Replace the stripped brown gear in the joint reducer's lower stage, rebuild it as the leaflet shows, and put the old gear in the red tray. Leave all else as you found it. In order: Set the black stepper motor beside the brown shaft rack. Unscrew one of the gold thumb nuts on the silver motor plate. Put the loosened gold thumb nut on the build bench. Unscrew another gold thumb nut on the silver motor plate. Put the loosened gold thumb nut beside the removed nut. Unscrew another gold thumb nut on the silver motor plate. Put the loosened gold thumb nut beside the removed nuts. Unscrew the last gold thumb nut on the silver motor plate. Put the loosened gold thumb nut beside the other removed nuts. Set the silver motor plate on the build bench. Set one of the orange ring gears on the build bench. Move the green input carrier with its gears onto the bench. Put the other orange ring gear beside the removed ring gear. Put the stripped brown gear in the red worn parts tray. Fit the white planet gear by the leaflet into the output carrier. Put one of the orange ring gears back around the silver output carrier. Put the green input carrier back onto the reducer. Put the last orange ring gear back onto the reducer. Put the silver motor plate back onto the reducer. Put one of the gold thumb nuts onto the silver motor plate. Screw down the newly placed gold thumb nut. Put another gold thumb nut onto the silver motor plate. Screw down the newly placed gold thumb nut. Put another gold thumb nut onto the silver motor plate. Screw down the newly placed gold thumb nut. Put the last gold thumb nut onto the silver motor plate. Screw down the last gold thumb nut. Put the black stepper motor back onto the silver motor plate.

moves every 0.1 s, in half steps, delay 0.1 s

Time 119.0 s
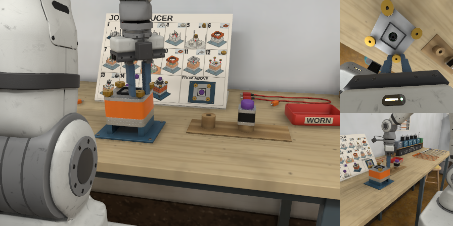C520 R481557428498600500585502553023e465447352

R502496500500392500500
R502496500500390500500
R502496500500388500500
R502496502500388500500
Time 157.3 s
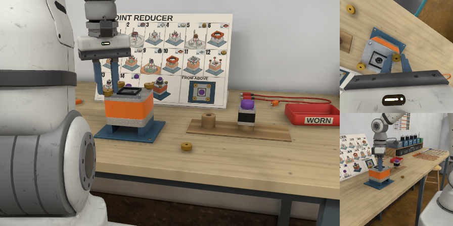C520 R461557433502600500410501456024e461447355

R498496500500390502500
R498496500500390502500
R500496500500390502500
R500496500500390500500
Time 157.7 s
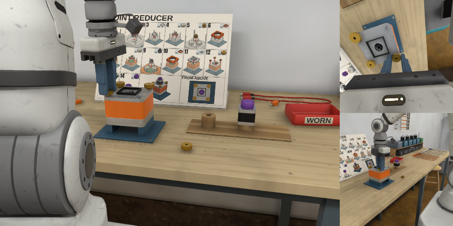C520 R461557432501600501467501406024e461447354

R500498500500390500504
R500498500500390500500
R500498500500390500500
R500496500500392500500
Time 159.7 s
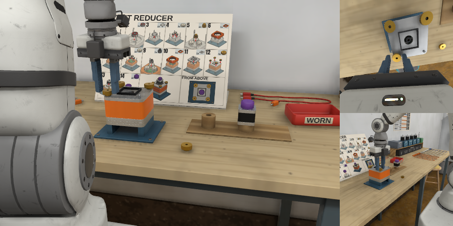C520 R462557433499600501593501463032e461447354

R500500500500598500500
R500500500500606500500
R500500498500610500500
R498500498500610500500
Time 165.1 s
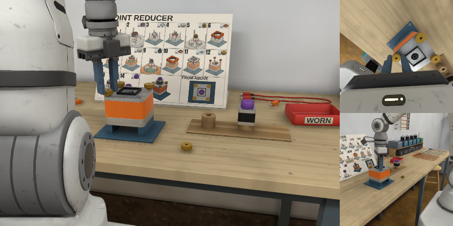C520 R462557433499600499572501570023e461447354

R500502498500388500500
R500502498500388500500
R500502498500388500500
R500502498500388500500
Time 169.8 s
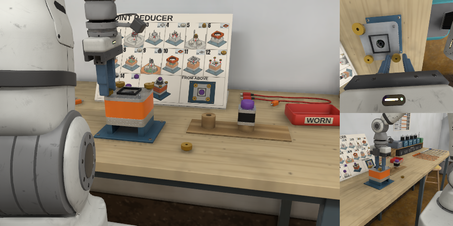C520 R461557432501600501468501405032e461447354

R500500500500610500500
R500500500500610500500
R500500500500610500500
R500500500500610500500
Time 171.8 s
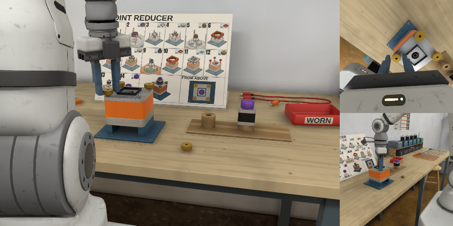C520 R462557433499600500586501550032e461447354

R500500500500534500500
hold
hold
R500500500500500500495
hold
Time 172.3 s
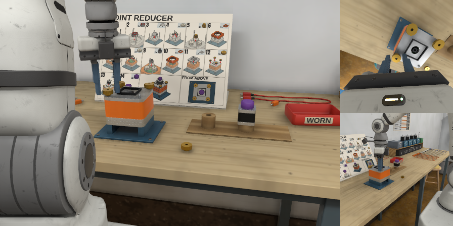C520 R462557433499600500596501529032e461447354

hold
R500500500500500500495
hold
R500500500500500500495
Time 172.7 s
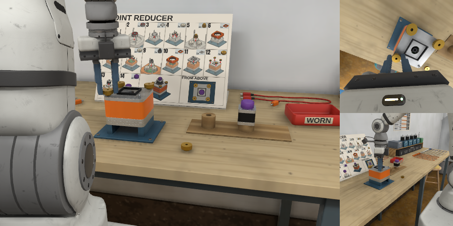C520 R462558433499600500596501529024e461447354

hold
R500500500500500500495
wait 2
R500500500500466500500
R500500500500432500500
R498500500500408500500
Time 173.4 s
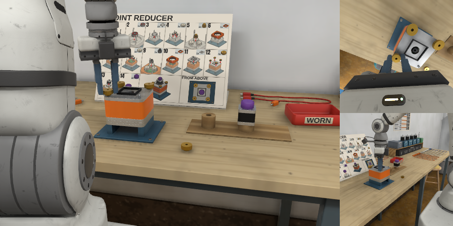C520 R462558433499600500593501536023e461447354

R498500500500398500500
R498500500500392500500
R498498500500390500500
R498498500500390500500
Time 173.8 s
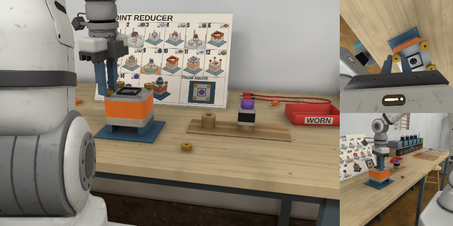C520 R462557433499600499548501588023e461447354

R498498500500390502500
R498498500500390502500
R498498500500390500500
R498498500500390500500
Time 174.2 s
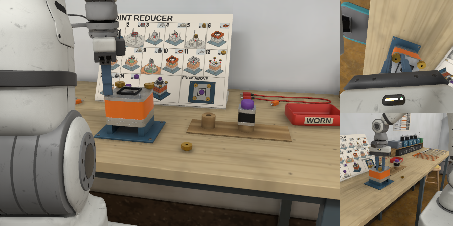C520 R462557433500600498473501596023e461447354

R498498498500390500500
R500498498500390500500
R500498498500390500500
R500498498500390500500
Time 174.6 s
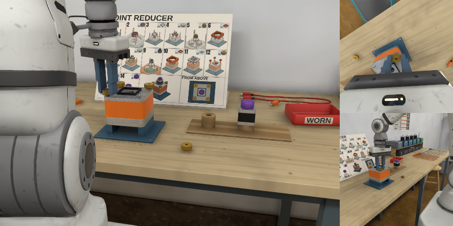C520 R461557433501600499413501550023e461447354

R500498498498390500500
R500498498498390500500
R500498498500388500500
R500498498500388500500
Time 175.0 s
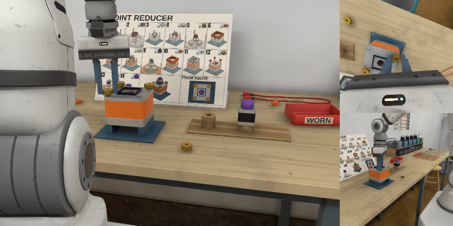C520 R461557433501600500403501474023e461447355

R500498498500390500500
R500498498500390500500
R500498498500390500500
R500498498500390500500
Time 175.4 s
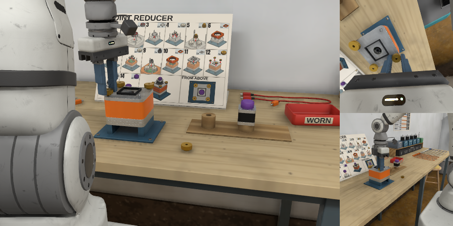C520 R461557432501600501450501414023e461447354

R500498498500390500500
R500498498500390500500
R500496498500390500500
R500496500500390500500
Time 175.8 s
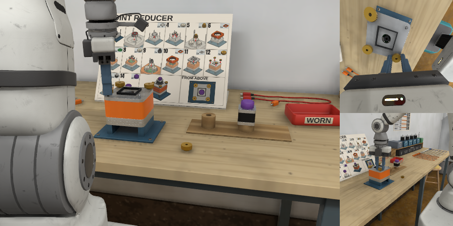C520 R461557432500600501525501403023e461447354

R500498500500392500500
R500498500500400500500
R500498500500416500500
R500498500500448500500
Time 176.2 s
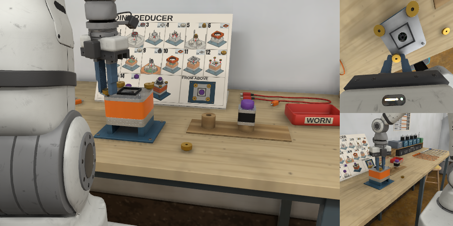C520 R462557432499600501584501446023e461447354

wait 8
R500496500
hold
hold
R500496500500500500514
R500496500500500500509
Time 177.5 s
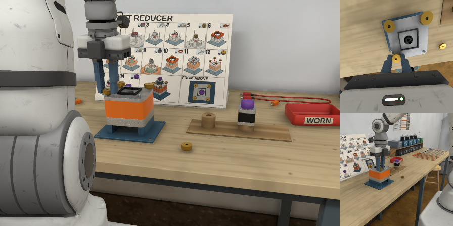C520 R462557432499600501594501466023e461447354

hold
hold
hold
hold
R500500498500518500500
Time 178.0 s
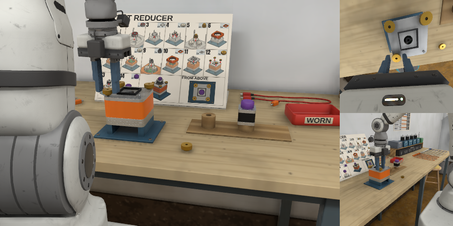C520 R462557432499600501594501466032e461447354

R500500500500548500500
R500500500500578500500
R500500500500598500500
R500500500500606500500
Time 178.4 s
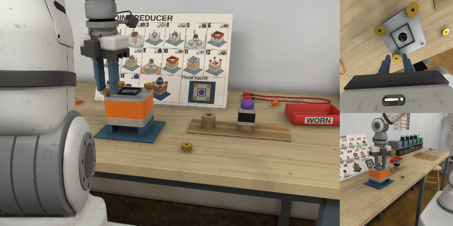C520 R462557432499600501574501433032e461447354

R500498500500610500500
R498500500500610500500
R498500500500610500500
R500500500500610500500
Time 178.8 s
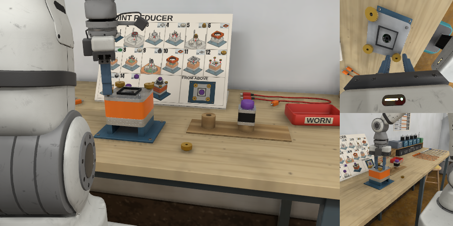C520 R461557432500600501507501400032e461447354

R502498500500610500500
R502498498500610500500
R500500498498610500500
R500500500498610500500
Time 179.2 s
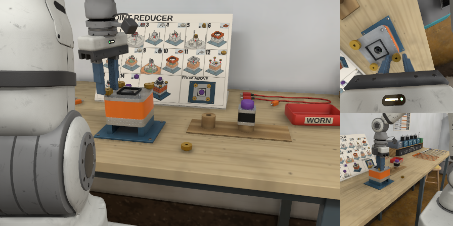C520 R461557432501600501435501424032e461447354

R500500500500610500500
R500500500500610500500
R500500498500610500500
R500502500500610500500
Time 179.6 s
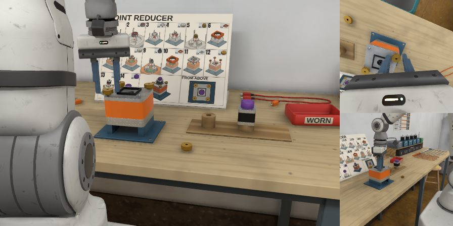C520 R461557433501600499400501492032e461447354

R500500500500610500500
R500498500500610500500
R500498502500610500500
R498500500500610500500
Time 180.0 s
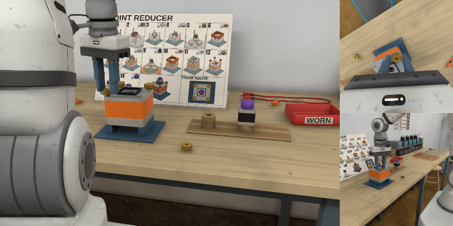C520 R461557433501600498423501564032e461447354

R498500500500610500500
R500500500500610500500
R500500502500610500500
R500500500500610500500
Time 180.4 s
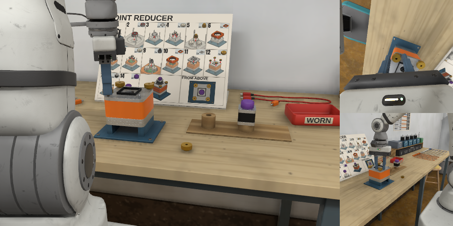C520 R462557433499600498491501600032e461447354

R500500500500610500500
R500498498500610500500
R500498500500610500500
R500500500500604500500
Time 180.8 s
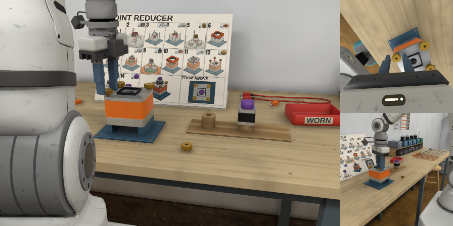C520 R462557433498600499563502577032e461447354

R500500500500594498500
R500500500500568498500
R500500500500534500500
hold
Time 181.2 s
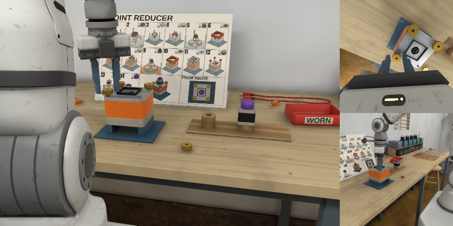C520 R462557433499600500595501531032e461447354

hold
hold
R500498500500500500495
hold
hold
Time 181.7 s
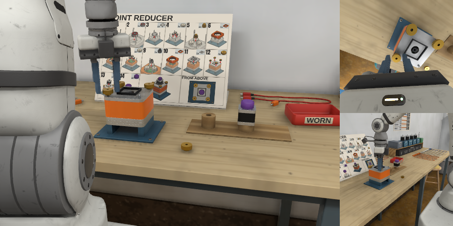C520 R462557433499600500596501529030e461447354

R500500500500500500495
hold
R500500500500500500495
hold
R500500500500500500495
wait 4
R500502500
hold
hold
R500502500500468500500
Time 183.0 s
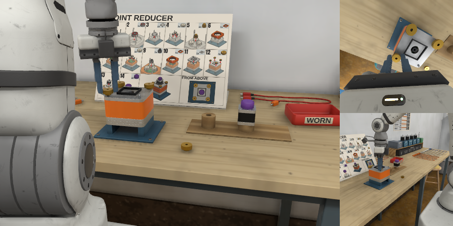C520 R462557433499600500596501529024e461447354

R500500500500432500500
R500500500500406500500
R500498500500396500500
R500498500500392500500
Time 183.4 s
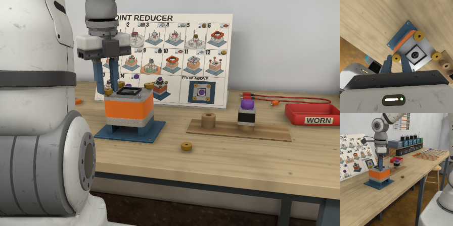C520 R462557433499600499577501564024e461447354

R500496500500390500500
R500496500500390500500
R500496500500390500500
R500496500500390500500
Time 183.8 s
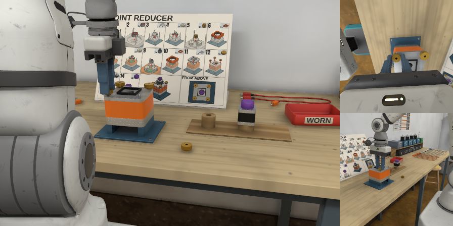C520 R462557433499600499511501599024e461447354

R500496500500390500500
R500496500500390500500
R500496500500390500500
R500496500500390500500
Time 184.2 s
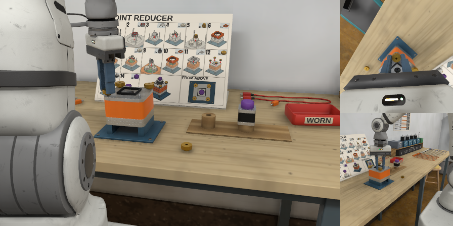C520 R461557433501600499438501579024e461447354

R500496500500390500500
R500496500500390500500
R500496500500390500500
R500496500500390500500
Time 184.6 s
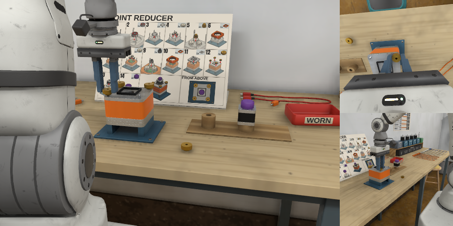C520 R461557433501600499401501513024e461447354

R500500500500390500500
R500500498500390500500
R500500498500390500500
R500500500500390500500
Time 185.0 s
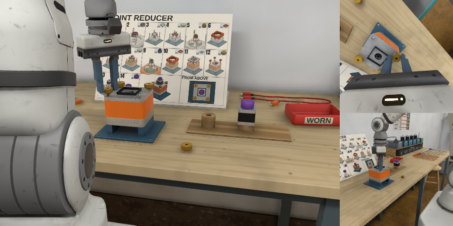C520 R461556433501600500420501440024e461447354

R500500500500390500500
R500498500500390500500
R500498500500390500500
R500498500500390500500
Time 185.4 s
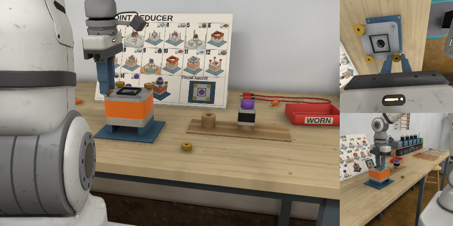C520 R461556432501600501486501401024e461447354

R500500500500390500500
R500500500500390500500
R500500500500392500500
R500500500500400500500
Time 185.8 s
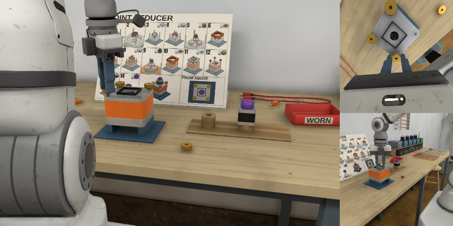C520 R462556432500600501559501420024e461447354

R500500500500416500500
R500498500502448500500
hold
hold
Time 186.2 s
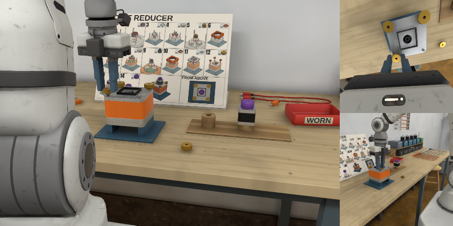C520 R462556433499600501594501465024e461447353

hold
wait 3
R500496500
R500492500
R500490498
